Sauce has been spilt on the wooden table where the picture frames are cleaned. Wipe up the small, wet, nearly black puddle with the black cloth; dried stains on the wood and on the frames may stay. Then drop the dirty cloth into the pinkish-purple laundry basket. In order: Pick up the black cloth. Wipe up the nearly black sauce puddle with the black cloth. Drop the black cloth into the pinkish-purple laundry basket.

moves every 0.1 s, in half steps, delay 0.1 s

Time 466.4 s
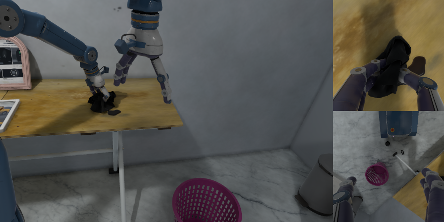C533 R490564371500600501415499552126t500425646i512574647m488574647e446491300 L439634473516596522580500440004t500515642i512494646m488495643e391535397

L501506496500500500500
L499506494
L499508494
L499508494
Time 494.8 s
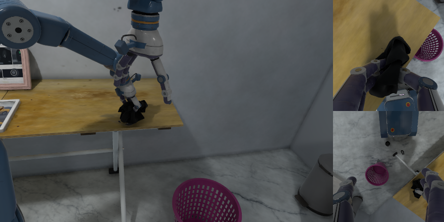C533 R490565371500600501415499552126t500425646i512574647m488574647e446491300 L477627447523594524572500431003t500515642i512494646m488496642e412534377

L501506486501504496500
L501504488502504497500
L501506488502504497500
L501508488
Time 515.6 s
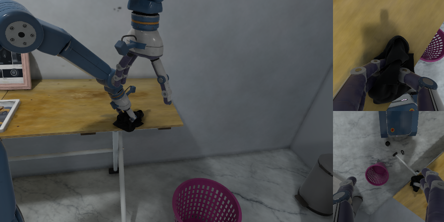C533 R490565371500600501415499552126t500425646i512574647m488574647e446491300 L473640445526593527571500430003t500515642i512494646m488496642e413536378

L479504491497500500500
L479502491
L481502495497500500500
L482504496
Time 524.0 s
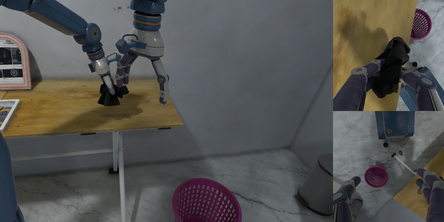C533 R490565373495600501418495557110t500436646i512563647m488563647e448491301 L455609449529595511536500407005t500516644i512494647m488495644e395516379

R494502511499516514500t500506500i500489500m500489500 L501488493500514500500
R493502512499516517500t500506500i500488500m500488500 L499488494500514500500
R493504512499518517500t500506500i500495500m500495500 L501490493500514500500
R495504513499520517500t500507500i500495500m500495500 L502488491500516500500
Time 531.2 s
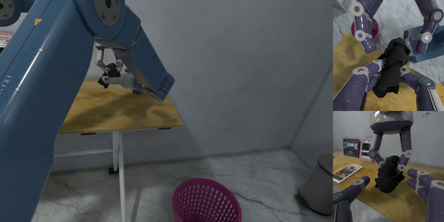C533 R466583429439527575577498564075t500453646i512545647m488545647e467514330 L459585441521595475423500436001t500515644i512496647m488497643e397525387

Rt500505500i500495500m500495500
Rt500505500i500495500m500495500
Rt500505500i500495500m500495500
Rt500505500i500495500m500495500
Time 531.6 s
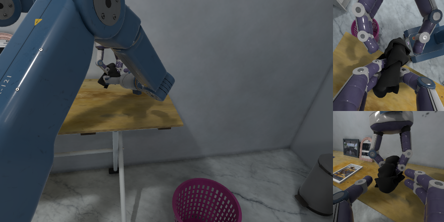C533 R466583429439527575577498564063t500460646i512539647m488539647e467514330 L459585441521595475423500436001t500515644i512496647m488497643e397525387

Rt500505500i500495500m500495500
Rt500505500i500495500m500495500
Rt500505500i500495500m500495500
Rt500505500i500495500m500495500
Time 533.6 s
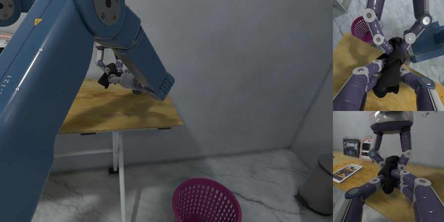C533 R466583429439527575577498564007t500488646i512512647m488512647e467514330 L459585441521595475423500436001t500515644i512496647m488497643e397525387

Rt500506500i500494500m500494500
Rt500507499i500493499m500493499
Rt500502499i500492499m500492499
Ri500492498m500491498
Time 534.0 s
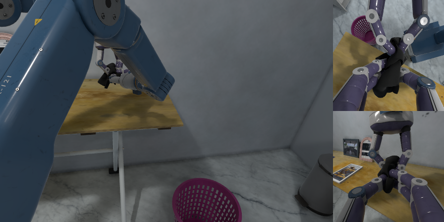C533 R466583429439527575577498564002t500490647i512509648m488509648e467514330 L459585441521595475423500436001t500515644i512496647m488497643e397525387

Rt500505498i500496498m500496498
Rt500519491i500488493m500487493
Rt500532482i500479488m500478487
Rt500538474i500471483m500470482
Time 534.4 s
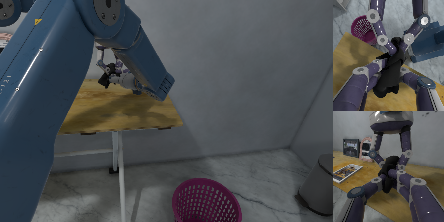C533 R466583429439527575577498564000t500490647i512507647m488508648e467514330 L459585441521595475423500436001t500515644i512496647m488497643e397525387

Rm500471483
Ri500473484
hold
Rt500535476
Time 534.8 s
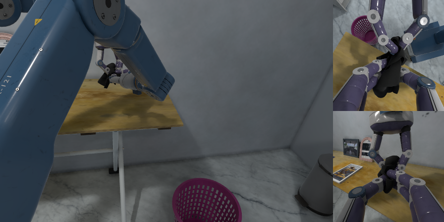C533 R466583429439527575577498564000t500492646i512505646m488507647e467514330 L459585441521595475423500436001t500515644i512496647m488497643e397525387

hold
hold
hold
R497496495
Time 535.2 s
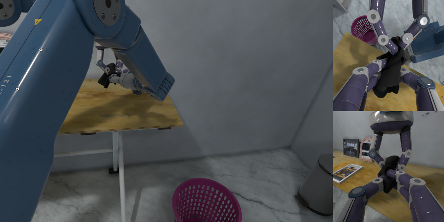C533 R466583429439527575577498564000t500492646i512505646m488507647e467514330 L459585441521595475423500436001t500515644i512496647m488497643e397525387

R498496493
hold
R499496494
R499496494
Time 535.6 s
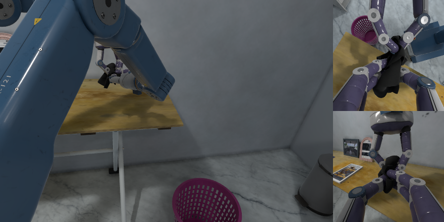C533 R467583428439527575577498564000t500492646i512505646m488507647e467513330 L459585441521595475423500436001t500515644i512496647m488497643e397525387

R498496493
R499496492
hold
R499498494
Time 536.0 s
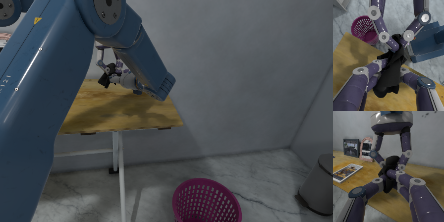C533 R467583428439527575577498564000t500492646i512505646m488507647e467513330 L459585441521595475423500436001t500515644i512496647m488497643e397525386

R499498494
hold
R498498496 L490504487500500500500
hold
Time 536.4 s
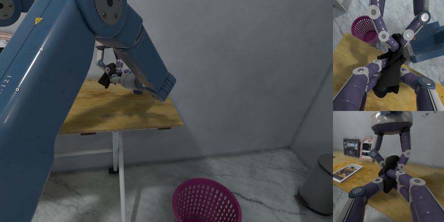C533 R467583427439527575577498564000t500492646i512505646m488507647e468513329 L459585441521595475423500436001t500515644i512496647m488497643e397525386

hold
hold
hold
L490506487
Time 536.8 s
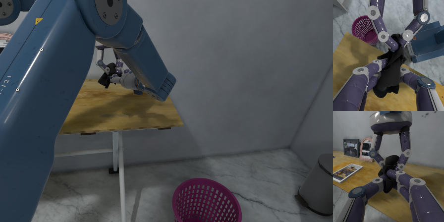C533 R467583427439527575577498564000t500492646i512505646m488507647e468513329 L459585440521595476423501436001t500515644i512496647m488497643e396524386

Lm500517490
R497498495 L491504488t500483492i500513493m500504498
Lt500514503i500478503m500473506
Lt500540502i500452501m500450505
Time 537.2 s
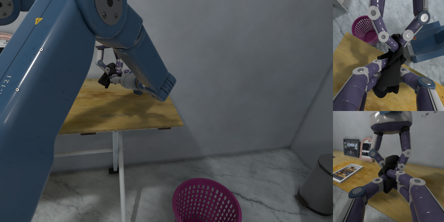C533 R467583427439527575577498564000t500492646i512505646m488507647e468513329 L460585440521595476423501436002t500515644i512495647m488496643e396524386

Lt500547501i500451500m500451503
Lt500537498i500462497m500462498
Lt500516498i500480496m500482497
Lt500503499i500491498
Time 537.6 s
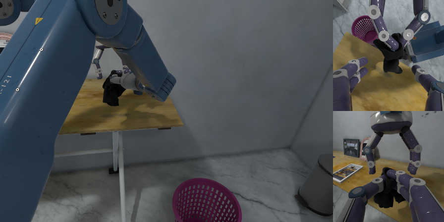C533 R467583427439527575577498564000t500492646i512505646m488507647e468513329 L459585441521595475423501436095t500559646i512448648m488446648e396525386

Lm500498499
Li500499500
hold
hold
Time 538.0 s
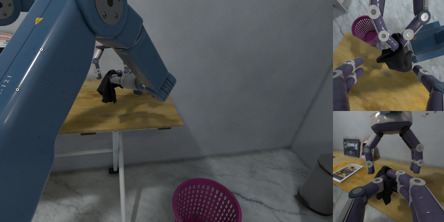C533 R467583427439527575577498564000t500492646i512505646m488507647e468513329 L459585441521595475423501436100t500559645i512442647m488442646e396525386

hold
hold
hold
hold
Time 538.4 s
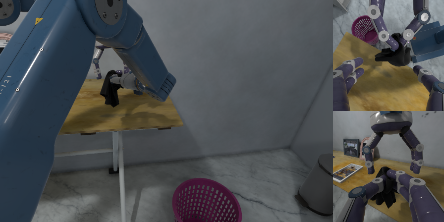C533 R467583427439527575577498564000t500492646i512505646m488507647e468513329 L459585441521595475423501436100t500559645i512442647m488442646e396525386

hold
hold
hold
hold
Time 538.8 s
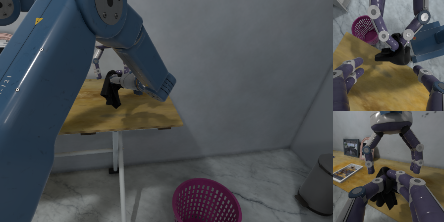C533 R467583427439527575577498564000t500492646i512505646m488507647e468513329 L459585441521595475423501436100t500559645i512442647m488442646e396525386

hold
hold
hold
hold
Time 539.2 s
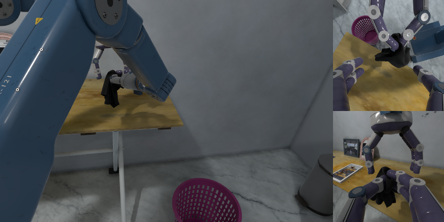C533 R467583427439527575577498564000t500492646i512505646m488507647e468513329 L459585441521595475423501436100t500559645i512442647m488442646e396525386

hold
hold
hold
hold
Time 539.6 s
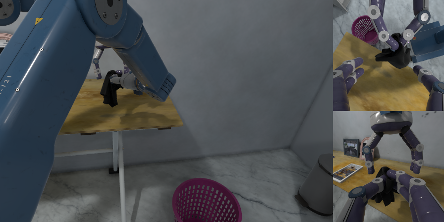C533 R467583427439527575577498564000t500492646i512505646m488507647e468513329 L459585441521595475423501436100t500559645i512442647m488442646e396525386

hold
hold
hold
hold
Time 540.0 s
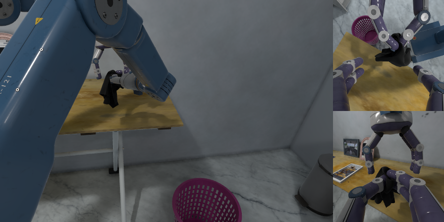C533 R467583427439527575577498564000t500492646i512505646m488507647e468513329 L459585441521595475423501436100t500559645i512442647m488442646e396525386

hold
hold
hold
hold
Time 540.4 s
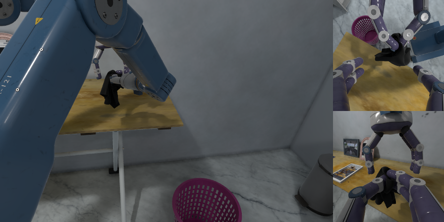C533 R467583427439527575577498564000t500492646i512505646m488507647e468513329 L459585441521595475423501436100t500559645i512442647m488442646e396525386

hold
hold
hold
hold
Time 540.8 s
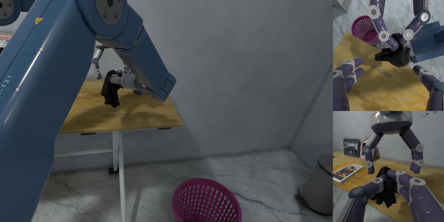C533 R467583427439527575577498564000t500492646i512505646m488507647e468513329 L459585441521595475423501436100t500559645i512442647m488442646e396525386

hold
hold
hold
hold
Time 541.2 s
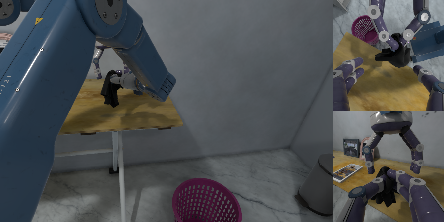C533 R467583427439527575577498564000t500492646i512505646m488507647e468513329 L459585441521595475423501436100t500559645i512442647m488442646e396525386

hold
hold
hold
hold
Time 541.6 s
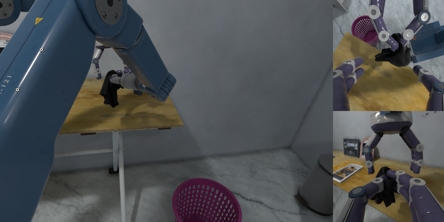C533 R467583427439527575577498564000t500492646i512505646m488507647e468513329 L459585441521595475423501436100t500559645i512442647m488442646e396525386

hold
hold
hold
hold
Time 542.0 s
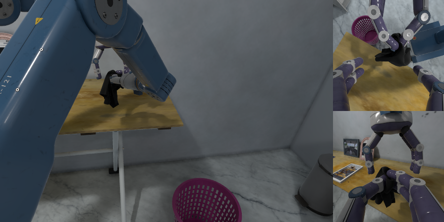C533 R467583427439527575577498564000t500492646i512505646m488507647e468513329 L459585441521595475423501436100t500559645i512442647m488442646e396525386

hold
hold
R506496489500504500500 L486502489
R515496484500506500500 L480498490499498502500
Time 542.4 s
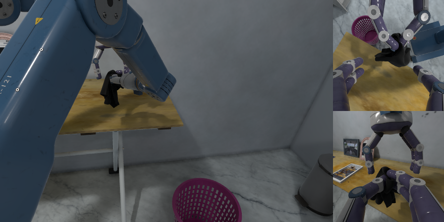C533 R467583427439527575577498563000t500492646i512505646m488507647e468513329 L459585441521595475423501436100t500559645i512442647m488442646e396525386

R522496482498508499500 L477494490500496500500
R526496480498508499500 L476492492
R530496478498510499500 L474490495498498499500
R529498479498510499500 L471492495
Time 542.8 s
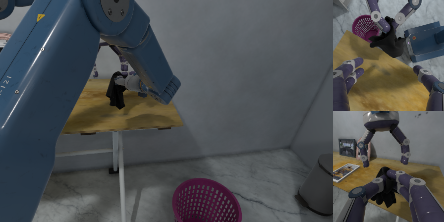C533 R472582424443528578581498559000t500492646i512505646m488507647e471511326 L456583441522595476424501435100t500559645i512442647m488442646e394522386

R532498479498510499500 L468492495500496500500
R533496480498510499500 L471490495
R536498477498512499500 L471486495500496500500
R538498477498512499500 L470486497500496500500
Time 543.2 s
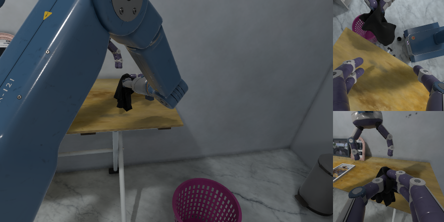C533 R481582420451529582585498552000t500493646i512505646m488507647e476508321 L450581442523594476426501433100t500559645i512442647m488442646e390518385

R540496478498512499500 L470486499500496500500
R540496478498514499500 L470484499500496500500
R540498478498514499500 L470486499500496500500
R542498479497512498500 L469486501500496500500
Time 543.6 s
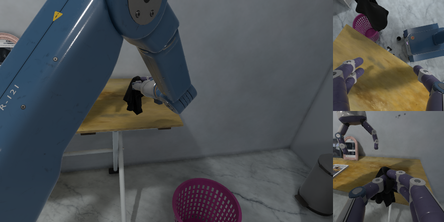C533 R490582416459530586590498543000t500493646i512505646m488507647e482507315 L445578443524594477428501430100t500559645i512442647m488442646e386514384

R546500480497512498500 L470486499500496500500
R549504483496514499500 L470486499500496500500
R554506483496514499500 L470486499500496500500
R555506485496514499500 L471486498
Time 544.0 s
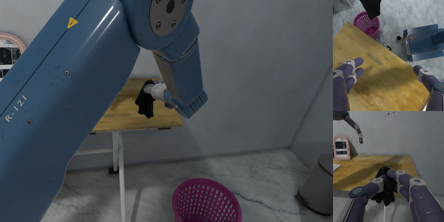C533 R500583413466532588593499536000t500493646i512505646m488507647e489507308 L439576444524594477430501429100t500559645i512442647m488442646e381511384

R558510484496514499500 L473486499502496501500
R558512487497514498500 L476488499
R560514491497514498500 L477488497500496500500
R561518494496514499500 L480488497
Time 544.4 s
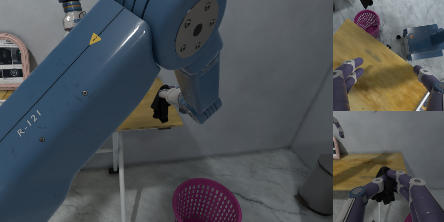C533 R514586410476535591597498526000t500493646i512505646m488507647e496510303 L434573444525594478432501427100t500559645i512442647m488442646e377509383

R562518495496516499500 L481490498500498500500
R561520494496516499500 L484494498
R559520493496516499500 L490496497
R556522496497516498500
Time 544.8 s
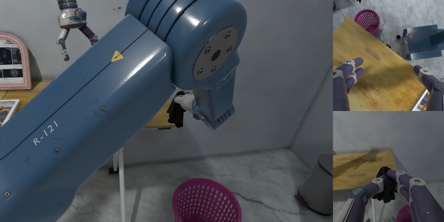C533 R528590410486538591599499516000t500493646i512505646m488507647e502514302 L430572445525594478433501426100t500559645i512442647m488442646e374507383

R551522497497514498500 L497498495
R548522497496514499500
R546522496496516499500
R545524495497516498500
